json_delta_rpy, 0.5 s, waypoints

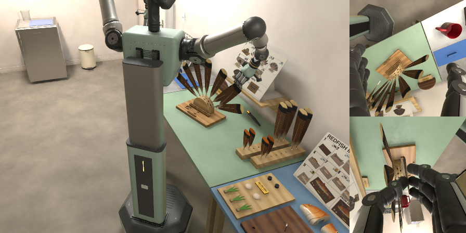R 245 -470 374, 12 39 -91, -84 53 11, 0, tips 0 -8 145, 23 8 146, 0 8 147, -23 8 146. L 479 199 563, 0 0 -100, 99 16 -1, 126, tips 0 76 145, 23 -74 147, 0 -74 147, -23 -74 147. Base. Camera -1320 -554 1120, 80 25 -54, 31 -95 1

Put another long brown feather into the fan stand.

{"right": {"position": {"x": 15.7, "y": -23.5, "z": -77.1}, "rotation": {"roll": 16.7, "pitch": -11.4, "yaw": -0.9}, "thumb": {"thumb_x": 0.0, "thumb_y": 8.1, "thumb_z": -3.8}, "index": {"index_x": 0.0, "index_y": -3.9, "index_z": -1.6}, "middle": {"middle_x": 0.0, "middle_y": -4.1, "middle_z": -1.4}, "ring": {"ring_x": 0.0, "ring_y": -3.2, "ring_z": -1.2}}, "left": {"position": {"x": -0.2, "y": -0.7, "z": 0.1}, "rotation": {"roll": 0.1, "pitch": 0.0, "yaw": 0.0}}, "base": {"forward": -0.1, "left": 0.0, "turn_left": 0.0}}
